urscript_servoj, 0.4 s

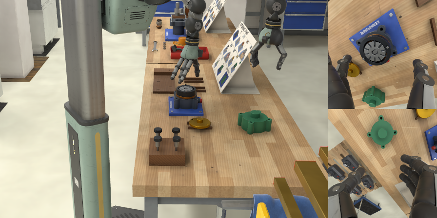R joints 109 42 -123 94 -71 14 16, 550 -294 258, -4 1 -100, -56 83 3, 75, tips 0 -47 145, 23 45 146, 0 45 147, -23 45 147. L joints 87 11 -113 108 -66 -5 31, 374 -1 139, -9 -3 -100, 90 43 -9, 126, tips 0 76 145, 23 -103 129, 0 -74 147, -23 -102 129. Torso joints 922. Base. Camera -657 -1524 806, 47 78 -41, 86 -51 1
servoj([1.8959, 0.7346, -2.1383, 1.6417, -1.2330, 0.2476, 0.2819]) # right
rq_move(104) # right
set_thumb([0.000, -0.047, 0.145]) # right
set_index([0.023, 0.045, 0.146]) # right
set_middle([0.000, 0.045, 0.147]) # right
set_ring([-0.023, 0.045, 0.147]) # right
servoj([1.5137, 0.1893, -1.9655, 1.8780, -1.1542, -0.0933, 0.5357]) # left
rq_move(0) # left
set_thumb([0.000, 0.076, 0.145]) # left
set_index([0.023, -0.103, 0.129]) # left
set_middle([0.000, -0.074, 0.147]) # left
set_ring([-0.023, -0.102, 0.129]) # left
set_torso([0.922])
set_base([0.000, 0.000, 0.0000])

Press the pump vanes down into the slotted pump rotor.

servoj([1.8950, 0.7384, -2.1396, 1.6432, -1.2308, 0.2457, 0.2800]) # right
rq_move(105) # right
set_index([0.023, 0.046, 0.146]) # right
set_middle([0.000, 0.046, 0.147]) # right
set_ring([-0.023, 0.046, 0.147]) # right
servoj([1.4458, 0.3216, -2.0115, 1.7044, -1.0517, 0.0709, 0.2376]) # left
set_middle([0.000, -0.073, 0.146]) # left
set_base([0.000, 0.000, 0.0002])
